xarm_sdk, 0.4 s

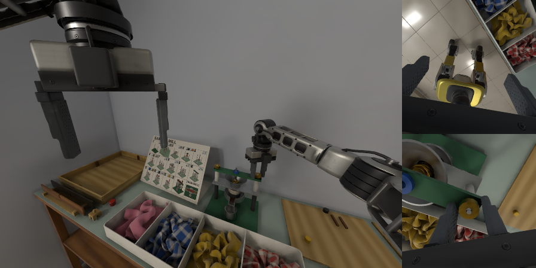R 532 -406 1049, 1 0 -100, -10 -100 0, 35. L 341 31 1315, 0 0 -100, 0 -100 0, 110. Base. Camera 129 -27 1387, 91 -28 -30, -29 -96 0
right.set_servo_cartesian([532.4, -406.4, 1049.1, -180.0, -0.3, -5.6])
right.set_gripper_position(271)
left.set_servo_cartesian([341.1, 30.9, 1314.8, -180.0, 0.0, 0.0])
left.set_gripper_position(850)
base.move(0.0, 0.0, 0.0)

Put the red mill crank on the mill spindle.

right.set_servo_cartesian([531.5, -407.9, 1067.0, -180.0, -0.3, -6.1])
left.set_servo_cartesian([341.2, 30.9, 1314.8, -180.0, 0.0, 0.0])
